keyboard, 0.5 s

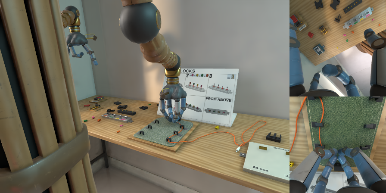R 117 369 860, -3 100 -6, -21 5 98, 9, tips 0 -14 179, 14 0 178, 0 14 179, -15 0 179. L -400 75 1119, 0 100 0, 93 0 -36, 195, tips 0 110 179, 144 0 159, 0 -110 179, 26 0 114. Base. Camera 419, -2 27 96, 100 8 0

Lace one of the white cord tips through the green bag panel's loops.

R> d5 r12 i1 q14
